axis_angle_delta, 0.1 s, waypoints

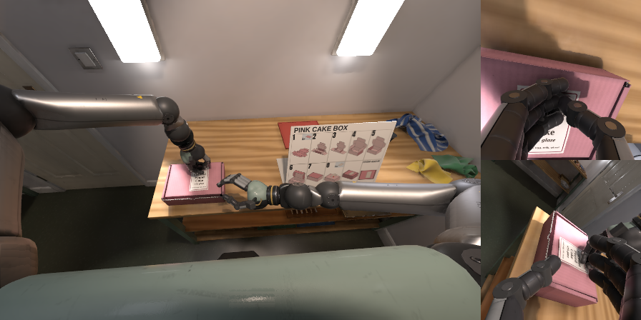R 357 27 989, 24 91 -35, 71 8 70, 32, tips 0 -9 145, 23 41 146, 0 41 146, -23 41 146. L 524 136 915, 2 -14 -99, 13 -98 14, 0, tips 0 5 144, 23 -1 145, 0 -8 146, -23 -2 144. Base. Head -4 54. Camera 126 -5 1503, 59 -4 -81, -7 -100 0

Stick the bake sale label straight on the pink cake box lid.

right position: 0.0 0.1 -0.1; rotation: -0.26 0.80 0.54 0.1; gripper: 3.1; thumb: 0.0 0.0 0.0; index: 0.0 0.0 0.0; middle: 0.0 0.0 0.0; ring: 0.0 0.0 0.0
left position: -0.1 0.3 0.5; rotation: -0.98 0.12 -0.15 0.1; gripper: 0.0; thumb: 0.0 -0.7 -0.3; index: 0.0 -0.1 0.0; middle: 0.0 0.6 -0.1; ring: 0.0 -0.1 0.1
base: 0.0 0.1 0.0
head: 0.7 -0.2
